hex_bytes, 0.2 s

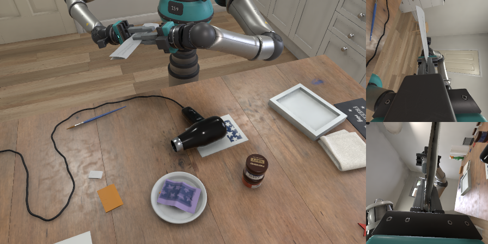R -96 466 809, 85 -31 -42, 28 95 -14, 10. L -138 473 777, -85 31 42, -28 -95 13, 2. Camera 744, 1 74 67, 100 -1 0

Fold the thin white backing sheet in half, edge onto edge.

798800806800800800E0C800800800800800800FFF
